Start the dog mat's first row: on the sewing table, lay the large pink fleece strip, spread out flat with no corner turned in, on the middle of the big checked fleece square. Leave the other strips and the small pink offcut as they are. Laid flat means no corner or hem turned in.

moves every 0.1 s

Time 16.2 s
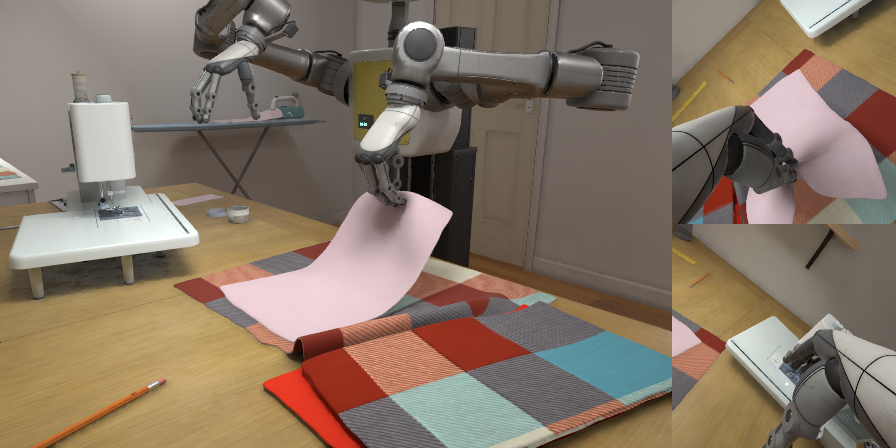C515 R448514512500600500424500435103t509490633i525612635m507613635r489613631e421469604 L525547460527595518577467555000t517456635i526444636m507446636r489449632e616498482

L522539516495500508500t506455474
L518537514494500509500t506455474
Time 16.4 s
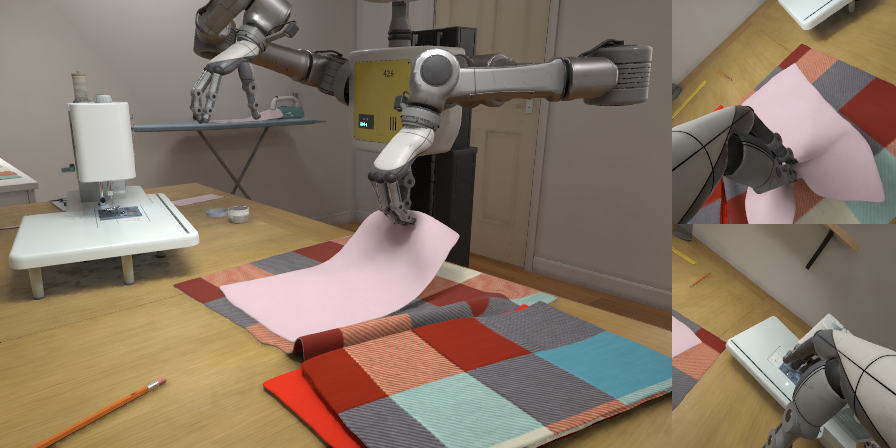C515 R448514513500600500424500435103t509490633i525612635m507613635r489613631e421469604 L529556462521597515579474556000t517456635i526444636m507446636r489449632e624496486

L514535512494500509500t506455474
L511532509495500508500t506455474
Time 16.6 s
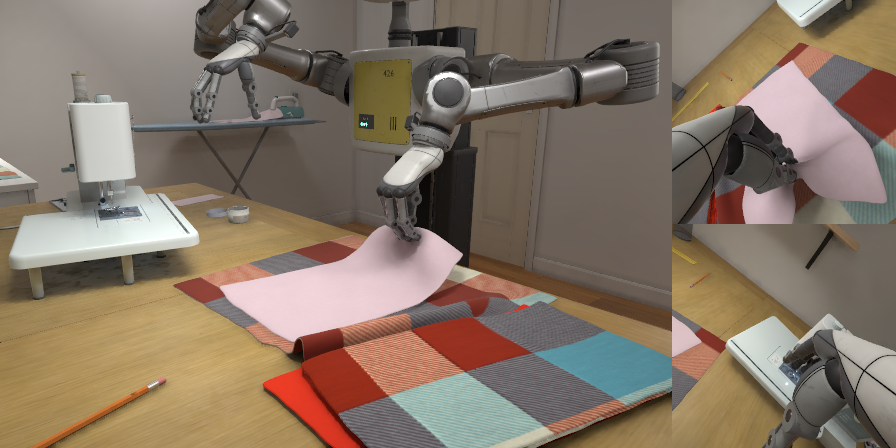C515 R448514513500600500424500435103t509490633i525612635m507613635r489613631e421469604 L531563464515598510580482557000t517456635i526444636m507446636r489449632e630495490

L509528507496500507500t506455474
L507524506496500506500t506455474
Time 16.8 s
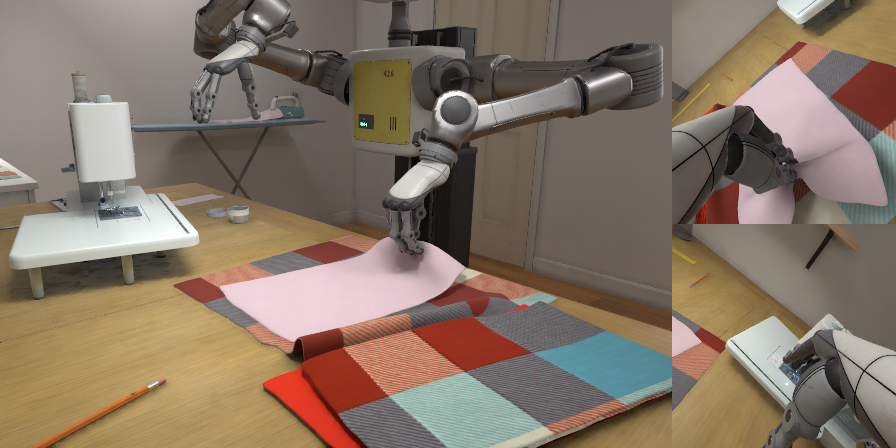C515 R448514513500600500424500435103t509490633i525612635m507613635r489613631e421470604 L533569465510599508581487557000t517456635i526444636m507446636r489449632e633496492

L506519505496500505500t506455474
L504515504497500503500t506455474
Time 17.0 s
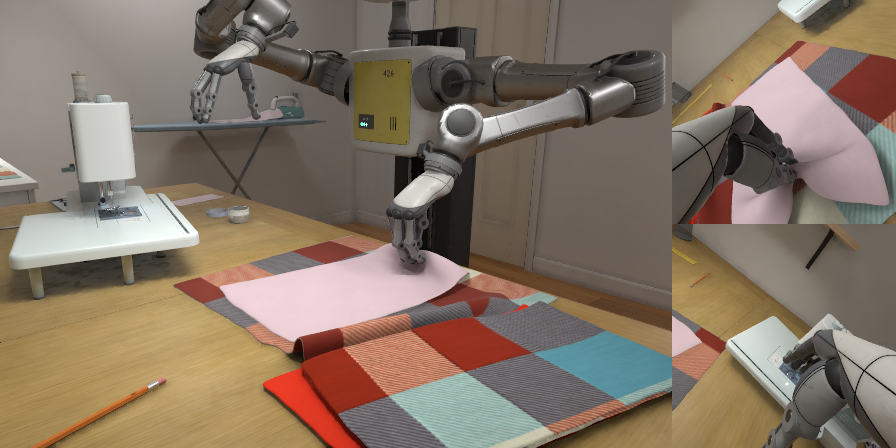C515 R448514513500600500424500435103t509490633i525612635m507613635r489613631e421470604 L534573466507600505581491557000t517456635i526444636m507446636r489449632e636499494

L503508503498500502500t506455474
L501503502t506455474
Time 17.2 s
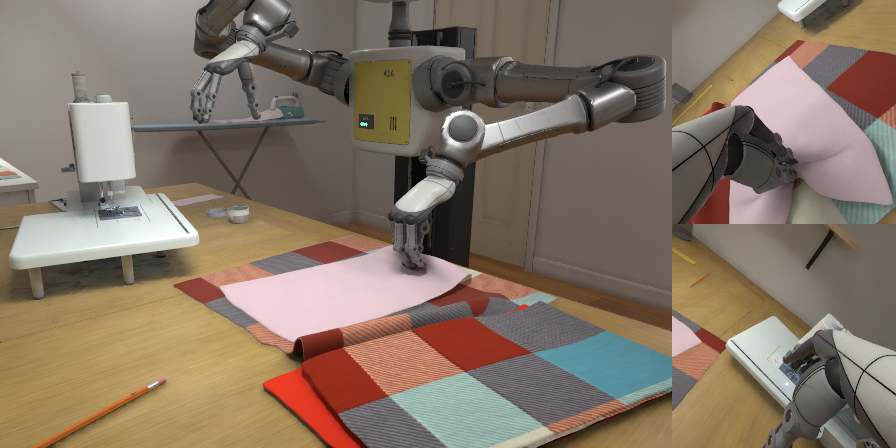C515 R448514513500600500424500435103t509490633i525612635m507613635r489613631e421470604 L534575466506600504582493557000t517456635i526444636m507446636r489449632e637502495

Lt506455474
Lt506455474
Lt506455474
Lt506455474
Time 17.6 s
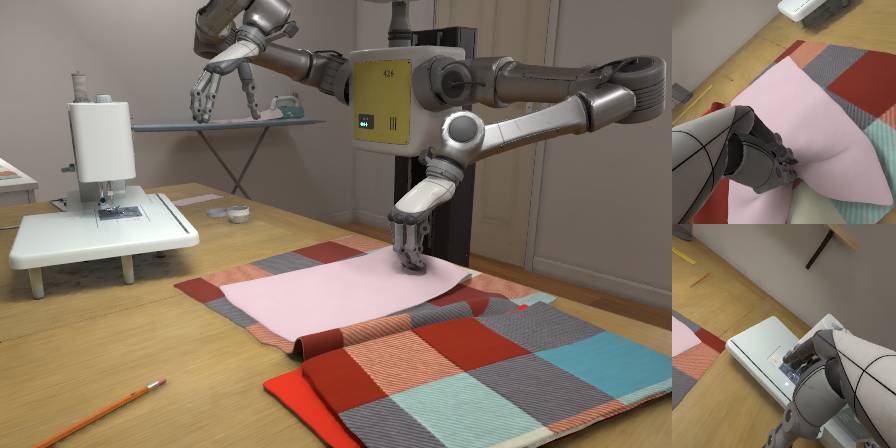C515 R448514513500600500424500435103t509490633i525612635m507613635r489613631e421470604 L534575466506600504581493558000t517456635i526444636m507446636r489449632e637502495

Lt506455474
L500499500t506455474
Lt506455474
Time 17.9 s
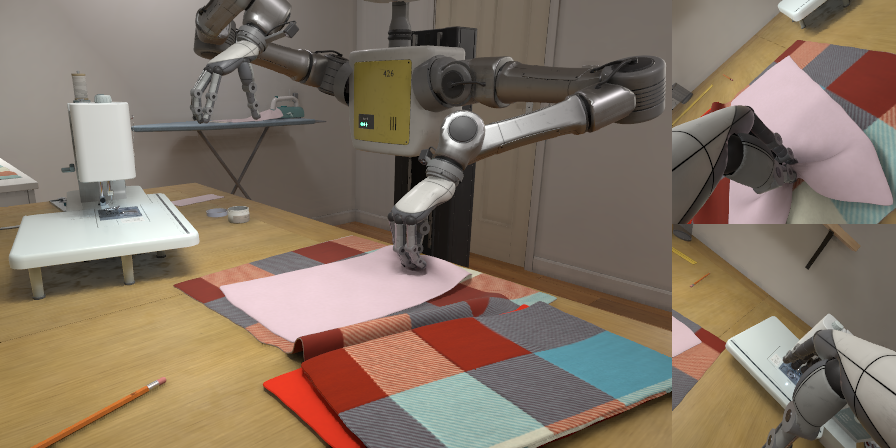C515 R448514513500600500424500435103t509490633i525612635m507613635r489613631e421469604 L534575466506600504581493558000t517456635i526444636m507446636r489449632e637502495

Lt506455474
Lt506455474
Lt506455474
Lt506457475i493526487m499513492r500498500
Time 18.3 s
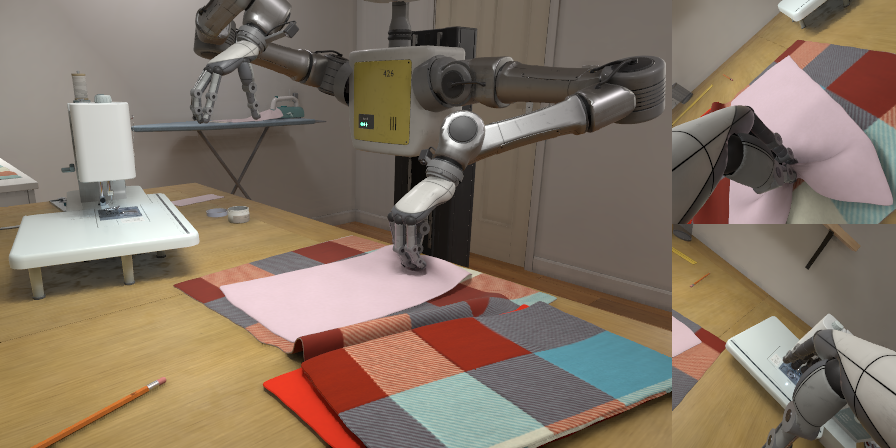C515 R448514513500600500424500435103t509490633i525612635m507613635r489613631e421469604 L534575466506600504581493558000t517456635i526444636m507446636r489449632e637502495

Lt502477489i497509496m500498498r499486502
Lt497512499i500480501m501480500r499467503
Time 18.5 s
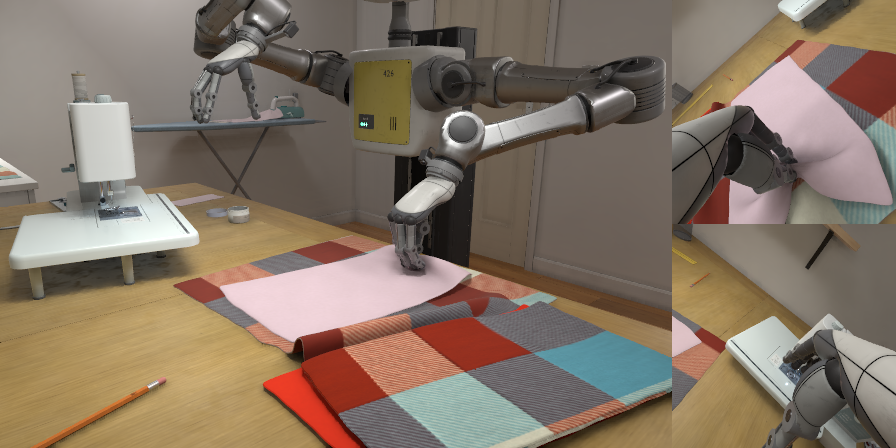C515 R448514513500600500424500435103t509490633i525612635m507613635r489613631e421469604 L534575466506600504581493558000t518455634i526442637m504444635r489442632e637502495

Lt495533500i500470500m503466501r500460501
Lt494539500i500468498m502465500r500474498
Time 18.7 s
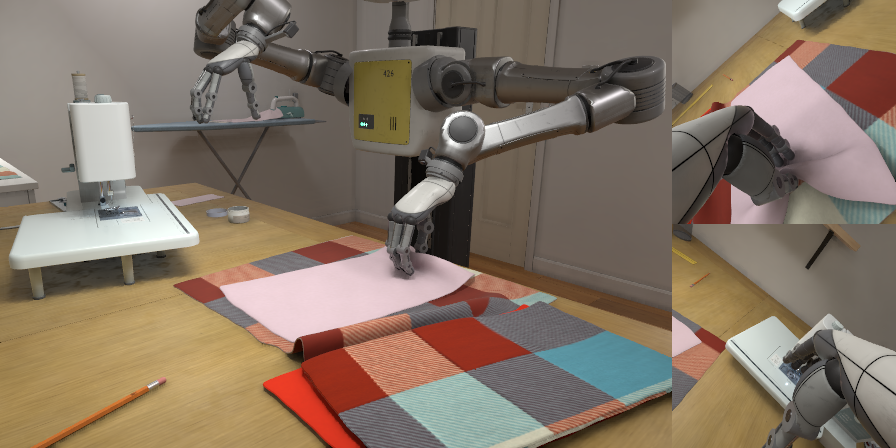C515 R448514513500600500424500435103t509490633i525612635m507613635r489613631e421469604 L534575466506600504581493558035t515473635i526422637m506422636r488415634e637502495

Lt496527500i499479498m500479499
Lt499509499i499492499m500493499r500497498
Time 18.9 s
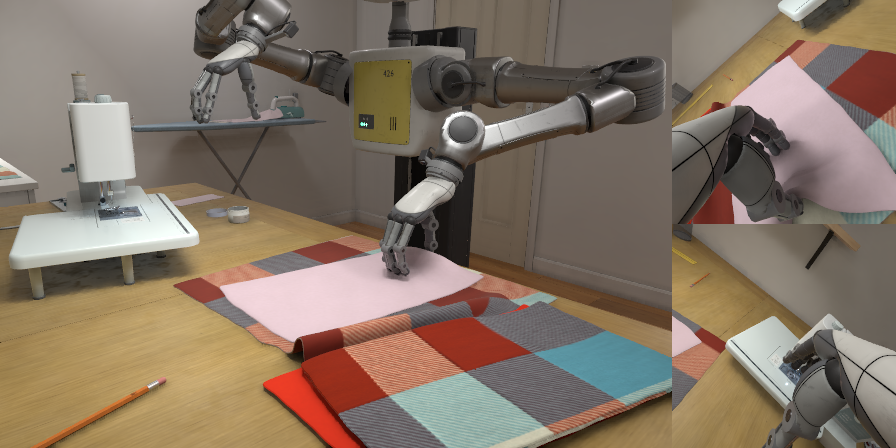C515 R448514513500600500424500435103t509490633i525612635m507613635r489613631e421469604 L534575466506600504581493558065t512490634i525409635m507408635r488410632e637502495

Li499499500
Lt500499500m500501500
Lt500499500
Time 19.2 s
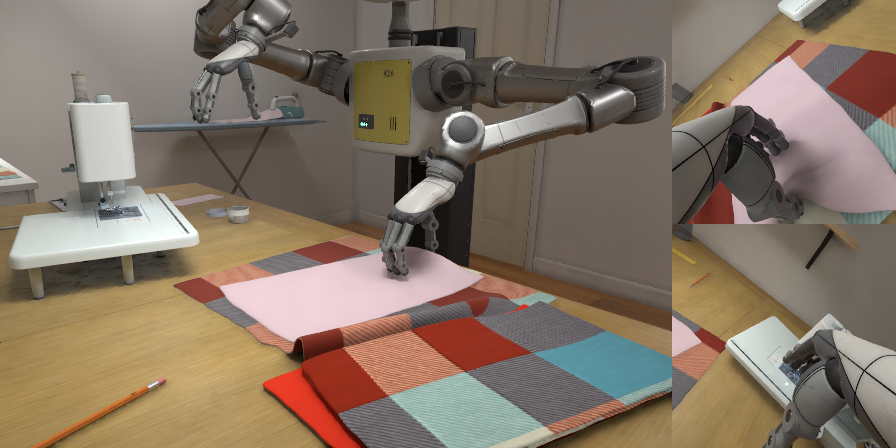C515 R448514513500600500424500435103t509490633i525612635m507613635r489613631e421469604 L534575466506600504581493558064t512490634i525409635m506409635r488408631e637502495

hold
L501498501
L502498502
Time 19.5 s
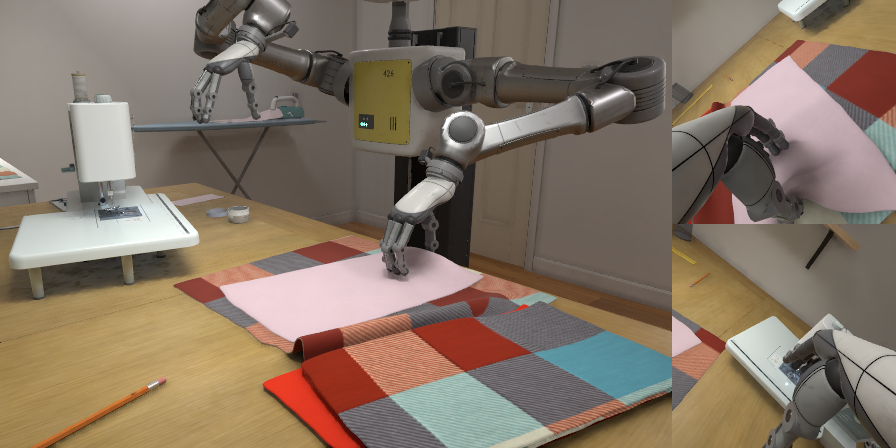C515 R448514513500600500424500435103t509490633i525612635m507613635r489613631e421469604 L534575466506600504581493558064t512489634i525409635m506409635r488408631e637502495

hold
L502499503
